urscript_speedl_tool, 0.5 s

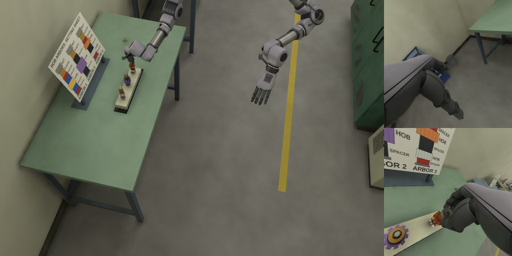R -317 1515 1324, 0 100 0, -48 0 87, 23, tips 14 27 124, 22 66 126, 5 65 125, -12 43 56, -28 40 51. L 390 1372 1000, 0 100 0, 48 0 88, 96, tips 15 12 123, 26 -105 124, 5 -106 125, -16 -106 122, -40 -102 103. Base. Camera 1677, 3 87 50, 100 -3 0

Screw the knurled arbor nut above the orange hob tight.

speedl(in_tool([0.000, 0.000, 0.001, 0.01, 0.01, 0.01]), a=5) # right
rq_move(169) # right
set_thumb([-0.001, -0.020, 0.001]) # right
set_index([0.001, 0.014, 0.001]) # right
set_middle([0.000, 0.015, 0.000]) # right
set_ring([0.000, -0.001, 0.003]) # right
set_little([0.000, -0.001, 0.003]) # right
speedl(in_tool([0.000, 0.000, 0.000, 0.00, 0.00, 0.00]), a=5) # left
rq_move(0) # left
set_thumb([0.000, 0.000, 0.000]) # left
set_index([0.000, 0.000, 0.000]) # left
set_middle([0.000, 0.000, 0.000]) # left
set_ring([0.000, 0.000, 0.000]) # left
set_little([0.000, 0.000, 0.000]) # left
set_base([0.000, 0.000, 0.000])
